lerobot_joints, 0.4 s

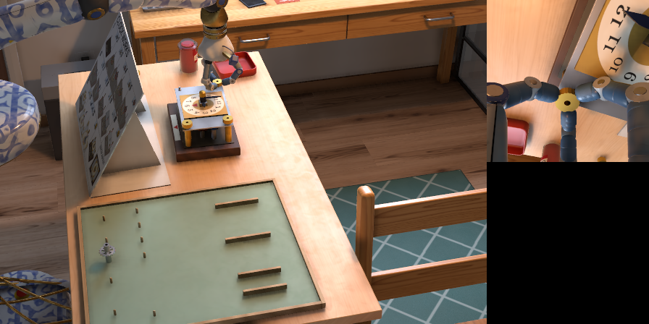R joints -2 72 32 44 -32 71 -146, 682 150 86, 0 0 -100, -99 16 0, 20, tips 0 -19 132, 16 8 132, -15 10 132. Torso joints 582. Base. Camera 427 -1663 1183, 14 79 -59, 98 -19 -2
{"j1.pos": -2.5, "j2.pos": 71.9, "j3.pos": 32.0, "j4.pos": 43.7, "j5.pos": -32.5, "j6.pos": 70.6, "j7.pos": -145.6, "grip.pos": 14, "thumb_x.pos": 0.0, "thumb_y.pos": -18.7, "thumb_z.pos": 131.8, "index_x.pos": 15.8, "index_y.pos": 8.5, "index_z.pos": 132.4, "middle_x.pos": -15.1, "middle_y.pos": 9.8, "middle_z.pos": 131.7, "t1.pos": 581.7, "forward.pos": 0.0, "left.pos": 0.0, "turn_left.pos": 0.0}

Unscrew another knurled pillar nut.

{"j1.pos": -5.3, "j2.pos": 70.8, "j3.pos": 23.4, "j4.pos": 43.1, "j5.pos": -23.8, "j6.pos": 69.5, "j7.pos": -94.8, "grip.pos": 21, "thumb_x.pos": 0.0, "thumb_y.pos": -24.5, "thumb_z.pos": 131.9, "index_x.pos": 21.6, "index_y.pos": 12.0, "index_z.pos": 132.5, "middle_x.pos": -20.5, "middle_y.pos": 12.7, "middle_z.pos": 132.1, "t1.pos": 581.7, "forward.pos": 0.0, "left.pos": 0.0, "turn_left.pos": 0.0}
